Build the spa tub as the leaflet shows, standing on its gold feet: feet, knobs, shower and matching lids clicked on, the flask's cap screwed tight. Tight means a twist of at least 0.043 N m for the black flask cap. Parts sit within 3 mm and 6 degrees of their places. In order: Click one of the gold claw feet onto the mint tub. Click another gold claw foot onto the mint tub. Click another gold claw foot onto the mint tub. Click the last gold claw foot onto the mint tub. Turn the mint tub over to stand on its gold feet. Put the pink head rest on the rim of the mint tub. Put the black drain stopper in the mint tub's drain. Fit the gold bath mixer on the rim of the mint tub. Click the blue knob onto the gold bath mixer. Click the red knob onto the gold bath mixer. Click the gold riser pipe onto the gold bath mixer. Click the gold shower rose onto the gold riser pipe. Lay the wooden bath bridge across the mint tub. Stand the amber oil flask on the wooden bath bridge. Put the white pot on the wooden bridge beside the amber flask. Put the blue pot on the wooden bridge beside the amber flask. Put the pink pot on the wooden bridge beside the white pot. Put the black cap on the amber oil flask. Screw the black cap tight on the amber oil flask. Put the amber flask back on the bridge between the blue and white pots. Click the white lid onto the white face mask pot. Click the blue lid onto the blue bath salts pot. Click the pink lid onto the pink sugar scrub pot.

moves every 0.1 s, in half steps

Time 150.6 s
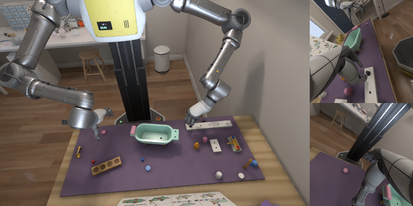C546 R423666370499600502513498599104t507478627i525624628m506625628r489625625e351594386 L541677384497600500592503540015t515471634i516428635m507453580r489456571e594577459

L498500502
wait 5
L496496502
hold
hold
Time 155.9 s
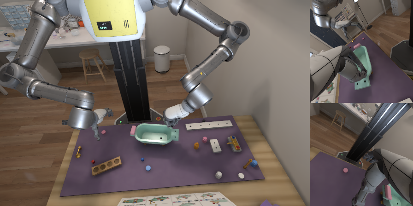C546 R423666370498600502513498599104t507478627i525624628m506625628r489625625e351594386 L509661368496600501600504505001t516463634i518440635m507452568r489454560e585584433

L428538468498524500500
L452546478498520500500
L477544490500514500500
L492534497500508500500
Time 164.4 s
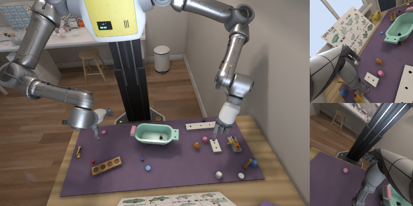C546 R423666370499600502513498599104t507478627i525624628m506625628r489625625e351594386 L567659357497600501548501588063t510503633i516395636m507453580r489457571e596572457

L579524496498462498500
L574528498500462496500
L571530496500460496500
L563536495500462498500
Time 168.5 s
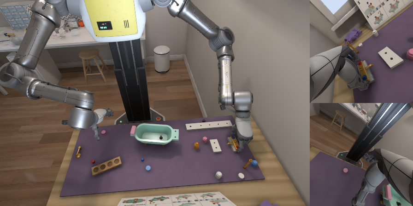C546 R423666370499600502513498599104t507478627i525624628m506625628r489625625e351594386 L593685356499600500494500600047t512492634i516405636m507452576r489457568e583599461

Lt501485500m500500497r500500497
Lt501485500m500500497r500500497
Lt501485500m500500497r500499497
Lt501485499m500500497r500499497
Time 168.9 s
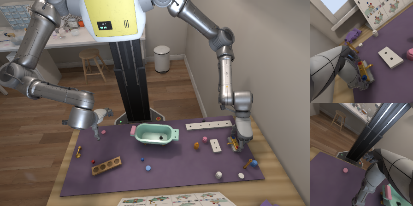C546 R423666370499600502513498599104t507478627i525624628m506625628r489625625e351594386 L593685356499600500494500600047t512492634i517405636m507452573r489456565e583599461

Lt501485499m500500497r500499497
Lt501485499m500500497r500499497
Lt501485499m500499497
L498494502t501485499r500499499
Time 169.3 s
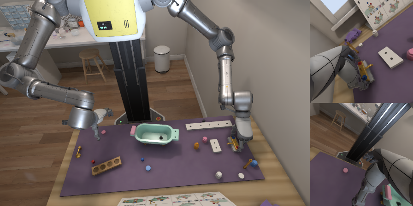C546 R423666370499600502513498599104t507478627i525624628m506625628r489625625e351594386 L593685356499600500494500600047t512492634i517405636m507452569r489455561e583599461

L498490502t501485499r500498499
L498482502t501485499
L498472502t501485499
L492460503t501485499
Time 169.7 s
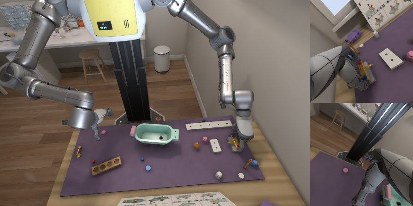C546 R424666370499600502513498599104t507478627i525624628m506625628r489625625e351594386 L593682355500600500493500600047t512492634i517405636m507451568r489453560e584597462

L482448505500502500500t501485499
L467440505500504500500t501485500
L445436506500506500500t501485500
L427438504500506500500t501485500
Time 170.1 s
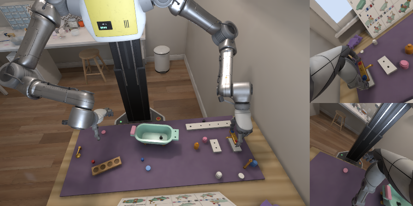C546 R424666370499600502513498599104t507478627i525624628m506625628r489625625e351594386 L588671356500600500495500600048t512492634i517405636m507451568r489453560e587593466

L415446505500506502500t501485499
L405454506502506502500t501485499
L399460508502506500500t501485499
L397466510500506500500t501485499
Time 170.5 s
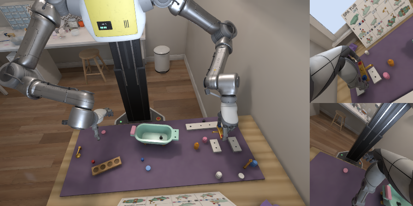C546 R423666370499600502513498599104t507478627i525624628m506625628r489625625e351594386 L567660357500600500500500600047t512492634i517405636m507451568r489453560e587594468

L397472512500506502500t501485499
L395478512500506502500t501485499e483526483
L395482510502506500500t501485499e478532474
L395488508502506500500t501485499e468540471
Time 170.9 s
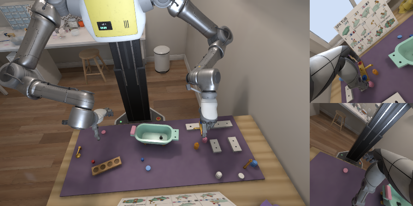C546 R423666370499600502513498599104t507478627i525624628m506625628r489625625e351594386 L545655359500600500504500600047t512492634i517405636m507451568r489453560e582601466

L393494508500506502500t501485499e462544471
L397500510500506502500t501485499
L407508509500506500500t501485499
L427516506500506500500t501485499
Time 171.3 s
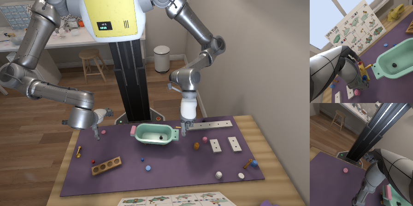C546 R423666370499600502513498599104t507478627i525624628m506625628r489625625e351594386 L523655361499600500508500600047t512492634i517405636m507451568r489453560e574610461

L452526504t501485500
L476528504500504502500t501485500
L490522503t501485499
L498514502500500500500t501485499
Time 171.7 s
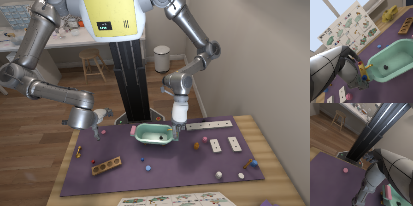C546 R423666370499600502513498599104t507478627i525624628m506625628r489625625e351594386 L516661361499600500511500599047t512492634i517405636m507451568r489453560e569615460

L500506502t501485499
L500502502t501485499
Lt501485499
Lt501485499
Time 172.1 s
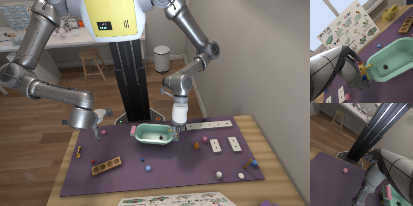C546 R423666370499600502513498599104t507478627i525624628m506625628r489625625e351594386 L516662361499600500510500599047t512492634i517405636m507451568r489453560e569615460

Lt501485499
Lt501485499
Lt501485499
Lt501485500
Lt501485500
Lt501485499
L500500502t501485499
L500506502t501485499
L500508500t501485499
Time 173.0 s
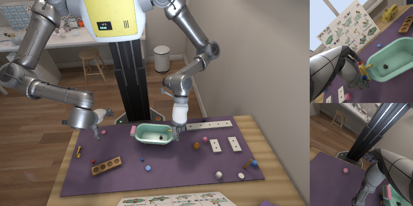C546 R423666370499600502513498599104t507478627i525624628m506625628r489625625e351594386 L517663361499600500510500599047t512492634i517405636m507451568r489453560e569615460

L498506500t501485499
L498502500t501485499
Lt501485499
L500500502t501485499
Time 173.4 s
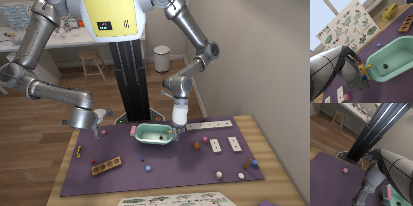C546 R423666370499600502513498599104t507478627i525624628m506625628r489625625e351594386 L517664361499600500510500599047t512492634i517405636m507451568r489453560e568616460

Lt501485499
Lt501485499
L498498502t501485500
L496500502t501485500
Lt501485499
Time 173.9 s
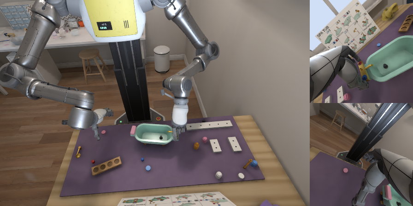C546 R423666370499600502513498599104t507478627i525624628m506625628r489625625e351594386 L517664361499600500510500599047t512492634i517405636m507451568r489453560e568616461

L498498500t501485499
L500498500t501485499
Lt501485499
L500498504t501485499
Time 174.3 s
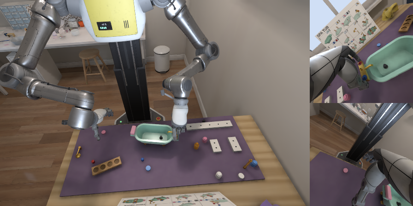C546 R423666370499600502513498599104t507478627i525624628m506625628r489625625e351594386 L517664361499600500510500599047t512492634i517405636m507451568r489453560e568616460

Lt501485499
L500498502t501485499
Lt501485499
Lt501485499
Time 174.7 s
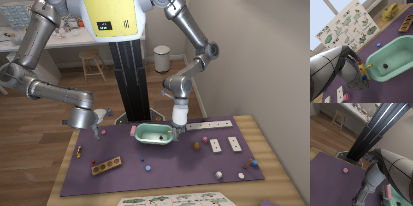C546 R423666370499600502513498599104t507478627i525624628m506625628r489625625e351594386 L517665361499600500510500599047t512492634i517405636m507451568r489453560e568616461

L498500502t501485500
L498504502t501485500
L498506502t501485500
L500506502t501485499
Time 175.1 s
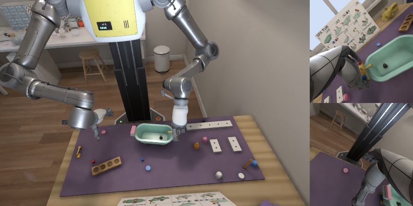C546 R423666370499600502513498599104t507478627i525624628m506625628r489625625e351594386 L517666361499600500510500599047t512492634i517405636m507451568r489453560e567616461

L500506504t501485499
Lt501485499
L498500502t501485499
Lt501485499
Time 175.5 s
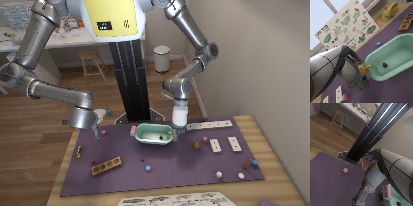C546 R423666370499600502513498599104t507478627i525624628m506625628r489625625e351594386 L517667361499600500510500599047t512492634i517405636m507451568r489453560e567617461

Lt501485499
L500498502t501485499
Lt501485499
Lt501485499
Lt501485499
Rm500499500 Lt501485499
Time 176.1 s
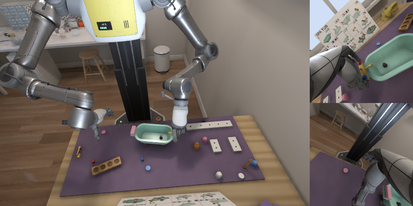C546 R423666370499600502513498599104t507478627i525624628m506625628r489625625e351594386 L517667361499600500510500599047t512492634i517405636m507451568r489453560e567617461

Rt500502502i497497503m499482502r499492502 Lt501485499
Rt501506504i494492505m499445490r498457501 Lt501485500
Rt501511506i492489506m500430466r499425474 Lt501485500
Rt501510505i494490504m501447453r501434453 Lt501485499
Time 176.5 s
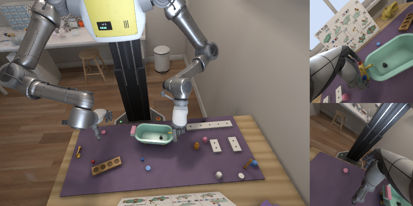C546 R423666370499600502513498599094t508484630i519618632m505570617r488579623e351594386 L517667361499600500510500599047t512492634i517405636m507451568r489453560e567617461

Rr501465450 Lt501485499
Rm501495488 Lt501485499
Rm501498495r501498490 Lt501485499
Rm500499497r501499496 Lt501485499
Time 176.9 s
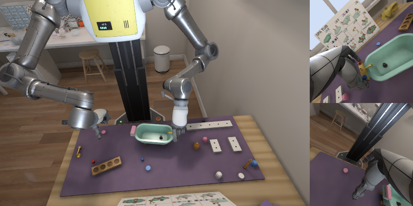C546 R423666370499600502513498599074t509490633i516612634m507548584r489544574e351594386 L517667361499600500510500599047t512492634i517405636m507451568r489453560e567617461

Lt501485499
Lt501487500i501514500
Lt500494500i500506500
Lt500501500i499500500
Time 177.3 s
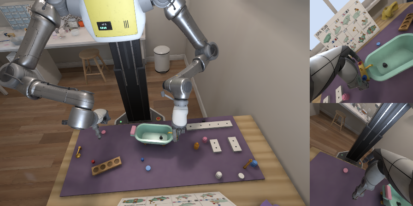C546 R423666370499600502513498599073t509490633i516612634m506547581r489543572e351594386 L517667361499600500510500599048t512492634i517405636m507451568r489453560e567617461

Li500499500
Li500499500
Lt500501500
Lt500502500i500498500
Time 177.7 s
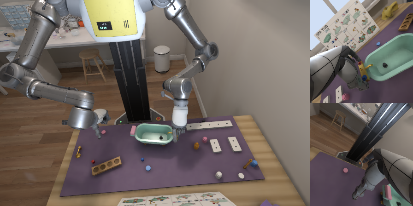C546 R423666370499600502513498599073t509490633i516612634m506547581r489543572e351594386 L517667361499600500510500599050t511494634i516403635m507451568r489453560e567617461

Lt499507500i500494500m500501502r500501502
Lt499508500i500492500m500501506r500502505
Li500495500m500502508r500501506
Li500499500m500501508r500501506
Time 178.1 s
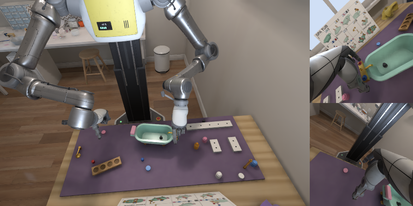C546 R423666370499600502513498599073t509490633i516612634m506547581r489543572e351594386 L517667361499600500510500599061t510502634i516395635m507453573r489455565e567617461

Lm500500506r500501505
Lr500502504
Lr500501503
Lm500500501
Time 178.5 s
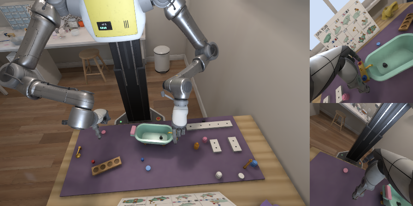C546 R423666370499600502513498599073t509490633i516612634m506547581r489543572e351594386 L517667361499600500510500599062t510502634i516396636m507453579r489457571e567617461

L498490502
L498478502
L500464502
L500452502
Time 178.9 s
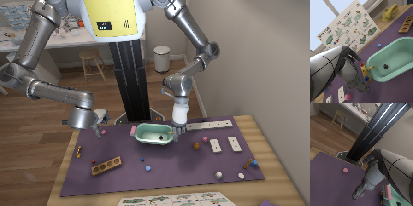C546 R423666370499600502513498599073t509490633i516612634m506547581r489543572e351594386 L517661361499600500510500599062t510502634i516396636m507453580r489456571e568615460

L498460500
hold
L500496502
hold
hold
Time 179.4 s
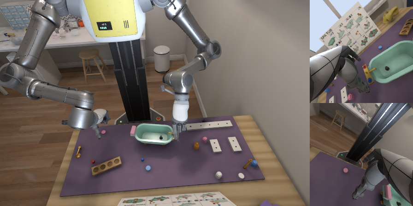C546 R423666370499600502513498599073t509490633i516612634m506547581r489543572e351594386 L517658361499600500510500599062t510502634i516396636m507453580r489456571e570614459

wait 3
Lm500500501
Lt500502500i502497500m499499512
Lt499505500i506494500m499489534
Lt499507500i507493500m499459550
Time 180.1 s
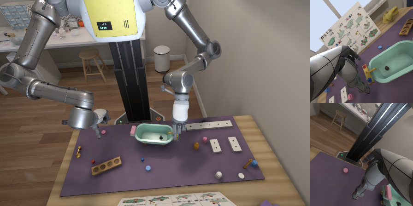C546 R423666370499600502513498599073t509490633i516612634m506547581r489543572e351594386 L517658361499600500510500599070t509506634i520391635m505449605r489456571e570614459

Lt499505499i507495499m501444541
Lm501453519
Lm501470503
Lt500501500
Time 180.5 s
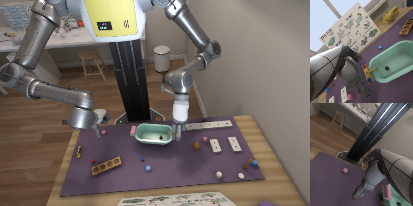C546 R423666370499600502513498599073t509490633i516612634m506547581r489543572e351594386 L517658361499600500510500599101t509510633i525391636m506394636r489456571e570614459

hold
Lm500498500
hold
Rt500503500i500495501 Lt500497501i500498499m500501500
R498496502500502500500t501506501i500492501 L498494502500504500500t501493501i500501500m500505500
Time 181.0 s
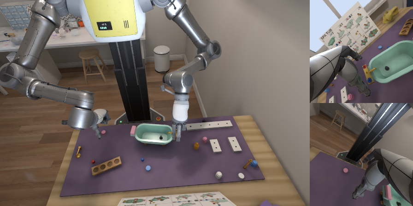C546 R423666370499600502513498599070t509492633i516609635m506547581r489543572e351594386 L517658361499600500511500599103t509509633i525392636m507388635r489456571e570614459

R498496502500508500500t501509501i500490501 L496490504500508500500t501491501i500504500m500508500
R500492502500514500500t501510500i500490500 L492484501500514500500t502490500i500506499m500510500
R502490502500520500500t502511500i500490500e486494503 L486480497500518500500t502491500m500511500
R502486502500526500500t501509500i500489500 L477480488500524502500t502491500m500511500
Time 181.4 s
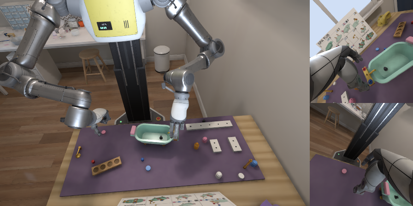C546 R424665370499600502523498597053t511503634i516597635m506547581r489543572e349593387 L515655360499600500520500598082t511498634i525400637m507399635r489456571e573611457

R504484502500530498500t501509500i500489500 L465484481500530502500t502490500i501503499m500511500
R508484503500534498500t502510500i500489500 L456488476498534502500t502490500i501507500m500511500
R510484501498536500500t502510500i500489500 L448494474498536502500t502490500i500510500m500511500
R512486501500538500500t501510500i500489500 L442500471498536502500t502491500i500510500m500511500
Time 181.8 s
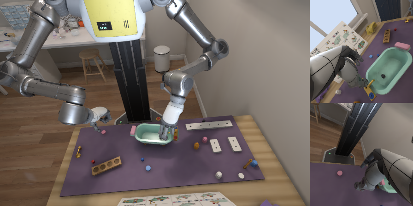C546 R426661370499600502549499587032t513516634i516581636m506547580r489543572e344593389 L505653354498600500546501589056t513484634i526408636m507415635r489456571e574607447

R514486501500538498500t501508500i500489500 L440504469498536502500t501491500i500510500m500511500
R516486501500538498500t501507500i500489500 L440510469498536502500t501491500i500511500m500505500
R516486499500538500500t501508500i500489500 L440516469500536502500t501497500i500511500m500505500
R516488499498538500500t501509500i500494500 L442522469500536502500t500498500i500506500
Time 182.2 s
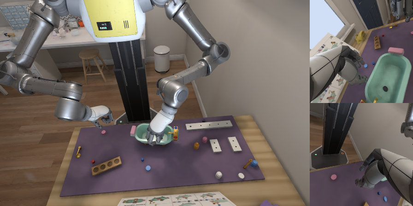C546 R429659370500600503570498572018t514524634i516570636m506547580r489543572e341595393 L494656348498600500566501575038t514476634i526420636m507423635r489456571e570605433

R518490501498536498500t502510500i501494500 L442524469498536504500t500498500i500505500
R520490502500536498500t501508500i500498499 L446530474498536504500t500496499i500502499m500502499
R520490502500538500500t500504499i501491498m500500499r500501499 L448536476498536502500t500501500i500502500m500501500
R522492502498538500500t500499500i500499500m500501500r500501500 L454542478498536502500t499500500i500501500
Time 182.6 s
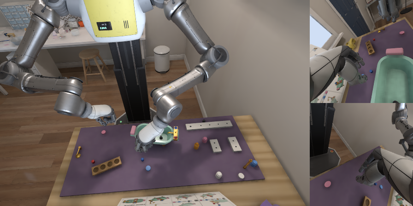C546 R434657370500600502589499546003t516534634i517561635m506547580r489543571e339598397 L480664341496600500586503552033t514474634i526425635m507426635r489456571e564602420

R522492500498538498500t500501500 L459546481498536502500t500495500i500503500m500502500r500500499
R524492502500536498500t500502500i500499500 L471548486498534502500t500498500i500501500m500499500r500500501
R524494502500536500500t501514496i502487495m500500497r500500498 L479548490498530502500m500499500
R524494502498538500500t500501500i500501500m500499500r500499500 L486540495498524502500i500499500r500500501
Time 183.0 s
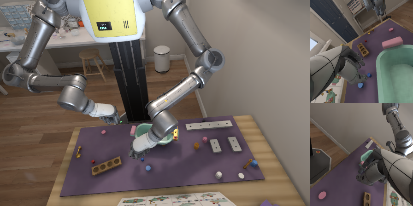C546 R439655370501600503598499520000t517541632i518555633m507548579r489544570e339603402 L474675338495600500595505530031t515472634i526426636m507425635r489456572e556600409

R524494502498538500500t500501500i500501500 L494530498500518500500t500501500e474494474
R524494502498538500500t500506498i501496498m500500499r500500499 L498522502500510500500e481496482
R522496502498538500500t499497501i499504501m500500501r500500501 L502516502
R524498500498538498500t499498501i499503501m500500501r500500501 L502510502
